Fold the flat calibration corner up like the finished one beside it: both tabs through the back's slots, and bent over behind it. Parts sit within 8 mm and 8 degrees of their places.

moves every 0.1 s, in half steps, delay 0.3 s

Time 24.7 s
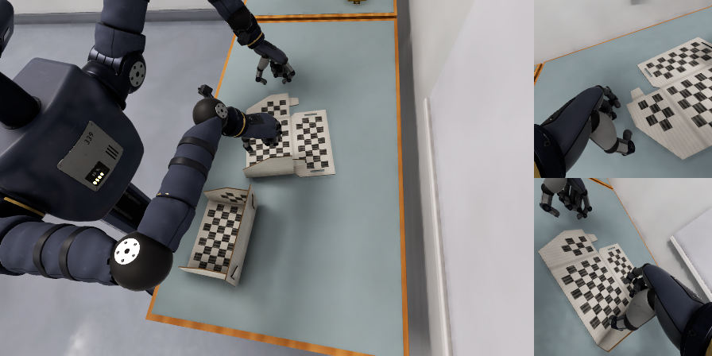C561 R476672371499600499588502548047t515504623i515589624m506543574r490541566l479539560e435619280 L481681435488593466401487499030t516484607i516421609m506456575r490460566l479461559e426564451

R500536502e496540502 L500530496t501491496i501505498m500500498r500500498l500500498e486540541
R500528502 L500524498t501502498i500497501m500500502r500500501l500500501e484536535
R500522502 L500518496e485532531
R500520500 L498514494i499496501e483530529
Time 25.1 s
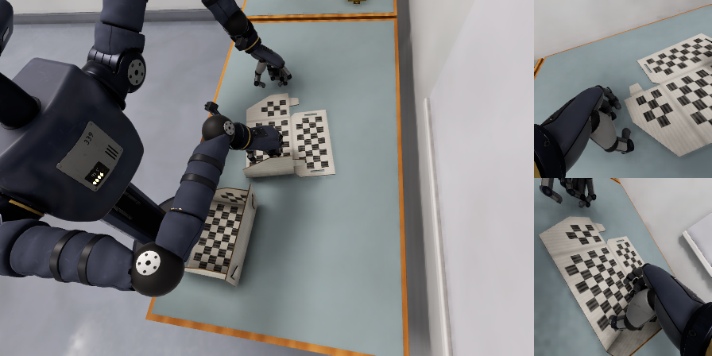C561 R476683371499600499587502549047t515504623i515589624m506543574r490541566l479539560e434631280 L480686434489593465401487497024t516480607i516426607m506456573r490459565l479461559e422570459

R498520498500498500500e496520498 L498510494e481528527
R498524498t499500500e494528498 L500508494e481526523
R500528498e494530500 L504506492e477528525
R500530498t498500500i502500501e494530500 L505504488e475532527
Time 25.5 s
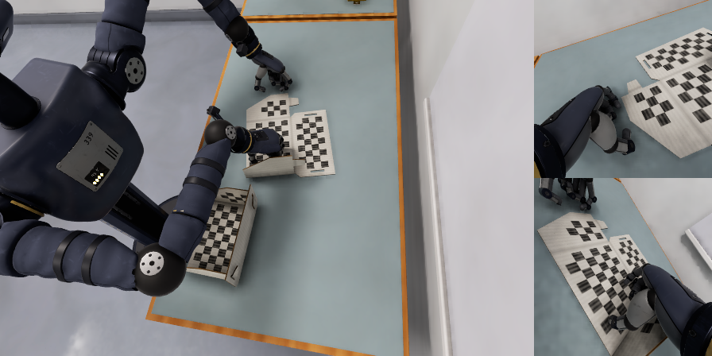C561 R476685371500600500587500550047t515504623i514589624m506543574r490541566l479539560e434633281 L479689433489593466401487497028t517483607i516423607m506456575r490460566l478461560e418576466

Ri502501501 L503502486500498502500e475532525
L503502486e479528519
Ri503501501 L503502486e485522513
R500532496 L503502486498502498500
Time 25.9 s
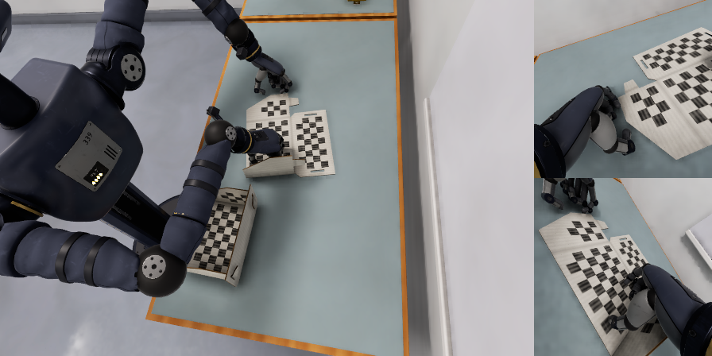C561 R476685371500600500587500550047t515504623i514589624m506543574r490541566l479539560e433637281 L479689431489593466401487496029t517483607i516423607m506456575r490460566l478461560e413583471

L503500488499504488500
Ri504502501 L503498488501504478500i500501501
L503496488501504472500e437566531
Ri504503501 L505496486499502470500i500501501e443562523
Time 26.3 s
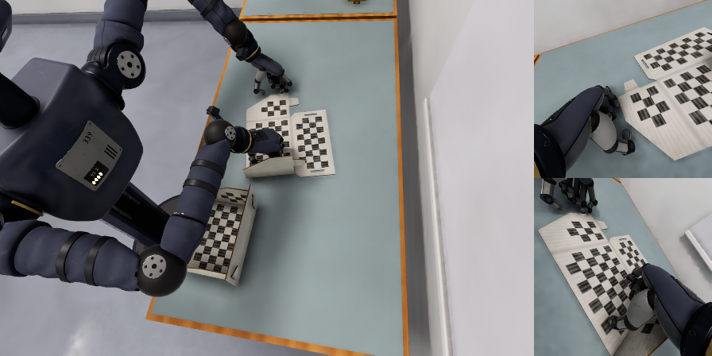C561 R476685371500600500587500550047t515504623i514588624m506543574r490541566l479539560e433637281 L479689431493594466401490495029t517483607i516422607m506456575r490460566l478461560e408588475

Rt498501499 L505496486499502472500e441566519
L503494484499500472500e437572515
R498532498t497502499 L503498482499494476500
Rt497502500i504503500 L505502478501484488500
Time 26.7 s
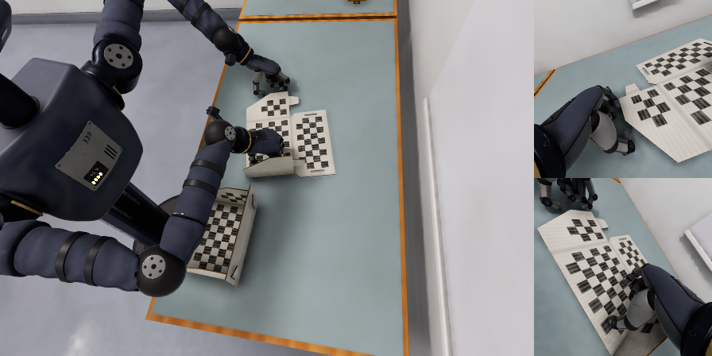C561 R476685371501600500587500549047t515504623i514588624m506543574r490541566l479539560e433637281 L480688431513594467401512495028t517483607i516424608m506456575r490460566l478461560e394602481

L505502476500476498500
Ri504502500 L505504478500474502500
Rt499501501i503501501 L503500482498476502500
Ri503500501 L500494490498484502500
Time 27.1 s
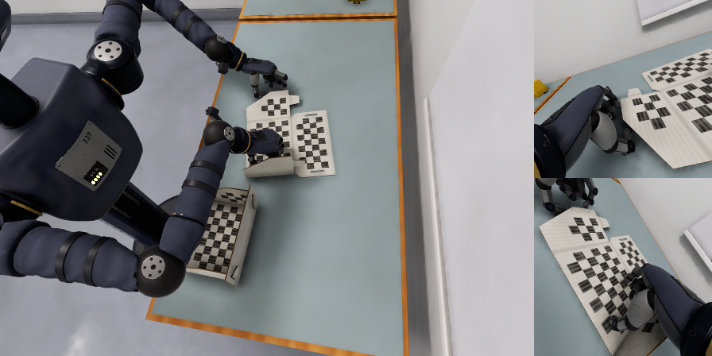C561 R476685371501600500587500549048t513504623i515591624m506543574r490541566l479539560e433637281 L481687429528592471404523482029t517483607i516422608m506456575r490459566l478461560e386615482

L500486494498492504500t502500500i501500500
Rt499501500 L502482492498494508500t503497500i500502500m500500499l501500499
L503478486497498512500t503495500i500504499m500500497r500500497l501500497
Ri502500500 L503476480495504516500t504501500i500501499m500501500r500501500l501500500
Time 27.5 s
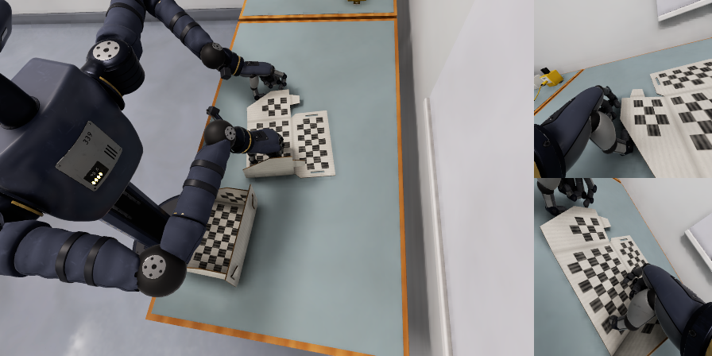C561 R476685371500600500587500549048t514504623i516590624m506543574r490541566l479539560e433637281 L480685428531592474408522468028t513483606i516423608m506456575r490460566l478461560e387617482

L505474474493508520500m500500501r500500501l500500501
Ri502499501 L508472464493514520500t504504501i500498500
L508472458495520518500
Ri501498501 L508472452497524514500t503502500
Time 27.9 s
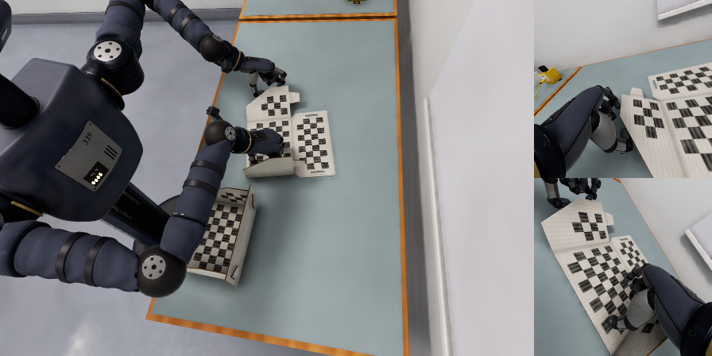C561 R476685371500600500587500549048t514505623i516591624m506543574r490541566l479539560e433637281 L480679424521593471405511470026t515482606i516424607m506457574r490460565l479461559e390613482

Ri501498501 L508474448498526510500
L507476440500526506500e540512500
R500532496498500502500t499500501i501497501 L505482436500526504500t501501500e542518500
L507492436500524506500t500501500
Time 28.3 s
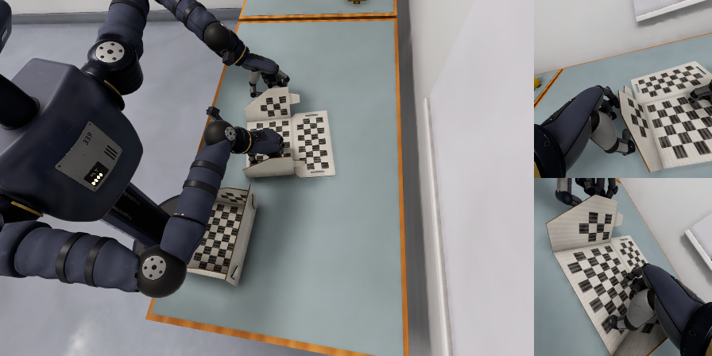C561 R476685371500600500587500550048t514504623i516591624m506543574r490541566l479539560e433637281 L480673414505594466401501486029t517484607i516423608m506456574r490460566l479461560e397610482

L509508438500518508500
L509522440500508508500t500500499
R498532496i501498500 L506534446500500508500t499499499
Rt499501500 L504542454500496508500
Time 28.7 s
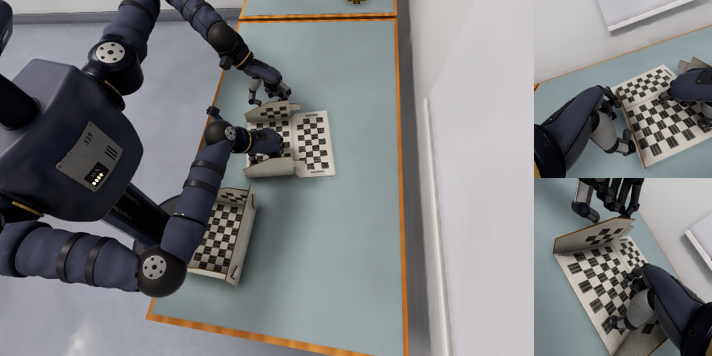C561 R476685371500600500587500549048t514504624i515590625m506543574r490541566l479539560e433637281 L480671400496594466400497503030t517485607i516423607m506456574r490460566l479461560e409614481

L504548462500494506500
L503548472500494504500t499500500
L503544480500494504500
Ri501497500 L503536488500494502500
